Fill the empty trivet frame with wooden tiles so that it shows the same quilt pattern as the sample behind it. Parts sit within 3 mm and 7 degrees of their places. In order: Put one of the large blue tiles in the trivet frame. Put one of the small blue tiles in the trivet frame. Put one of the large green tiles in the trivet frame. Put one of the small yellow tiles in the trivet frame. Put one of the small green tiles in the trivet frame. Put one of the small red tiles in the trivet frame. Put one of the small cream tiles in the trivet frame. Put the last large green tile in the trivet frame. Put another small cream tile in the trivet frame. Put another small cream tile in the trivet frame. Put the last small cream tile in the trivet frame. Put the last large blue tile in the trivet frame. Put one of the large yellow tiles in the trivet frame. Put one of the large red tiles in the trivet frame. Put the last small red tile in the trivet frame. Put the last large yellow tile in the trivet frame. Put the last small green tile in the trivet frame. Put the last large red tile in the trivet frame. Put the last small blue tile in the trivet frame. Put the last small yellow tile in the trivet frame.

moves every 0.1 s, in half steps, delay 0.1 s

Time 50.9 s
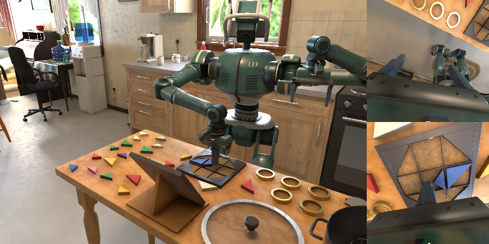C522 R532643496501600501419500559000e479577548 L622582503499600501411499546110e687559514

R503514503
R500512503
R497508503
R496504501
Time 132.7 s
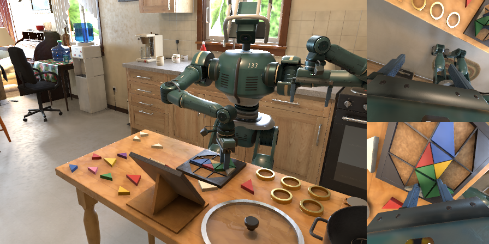C522 R541644495501600500486500599045e486580544 L622582503499600501411499546110e687560514

R499488498
R500486500
R501486502
R500488500
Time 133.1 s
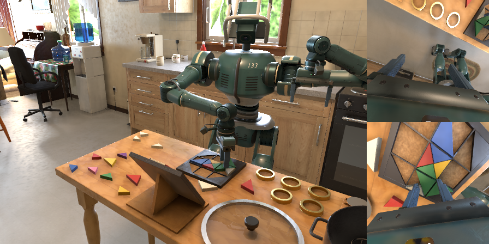C522 R541642495501600500486500599045e486579544 L622582503499600501411499546110e687560514

hold
hold
hold
R491494508500494500495
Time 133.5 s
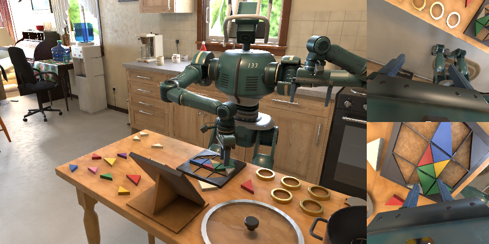C522 R541640495501600500486500599045e486579544 L622582503499600501411499546110e687560514

R481490514500488500500
R466490522500482500500
R454492530500476500500
R442496537500470500500
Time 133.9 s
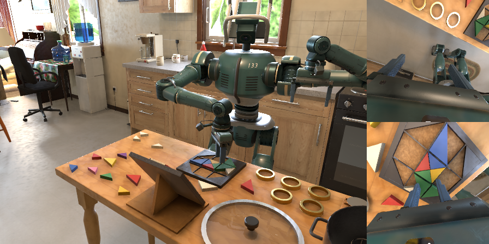C522 R536639498501600500475500597040e481578546 L622582503499600501411499546110e687560514

R435500544500466500500
R432500549501462502500
R433500548501462502500
R433500548500464500500
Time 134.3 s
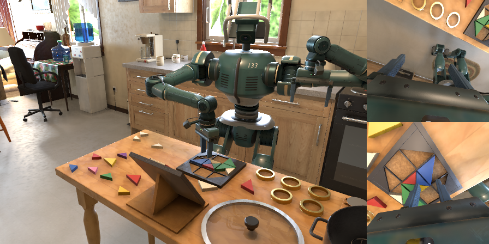C522 R522638508500600500451500587040e468576556 L621582503499600501411499546110e687560514

R432500547500464500500
R433500545500464500500
R435500547503462500500
R435500547503462500500e462486565
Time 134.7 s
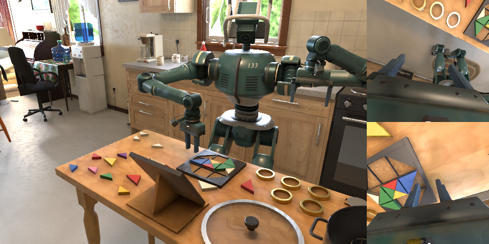C522 R507638518501600500429501570040e457575570 L622582503499600501411499546110e687560514

R435500547500464500500
R435500547500464500500
R433502545501462502500
R433502545501462502500
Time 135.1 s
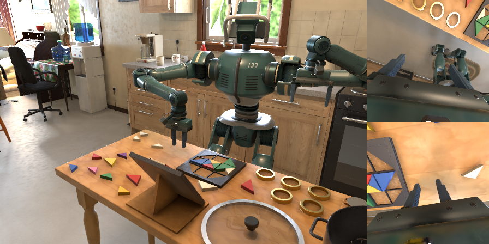C522 R493638528501600501412500548040e449573586 L622582503499600501411499546110e687560514

R430500548500464500500
R432498549500464500500
R433498548500464500500
R433500548500462500500
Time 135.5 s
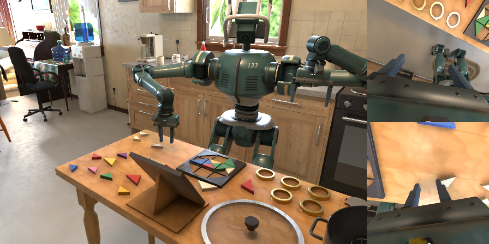C522 R478638539500600500402500522040e445571603 L622582503499600501411499546110e687560514

R433500548501462502500
R434500550501462502500
R436500548500464500500
R435502547500464500500
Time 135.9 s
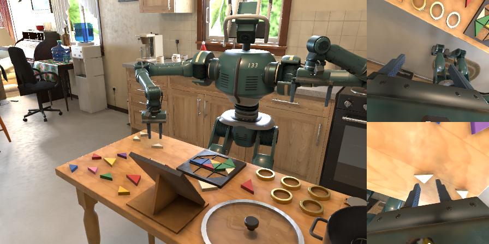C522 R464638549500600501400500494040e445570619 L622582503499600501411499546110e687560514

R435504544500462500500
R433502545500462500500
R435500547501464502500
R439506543501468502500
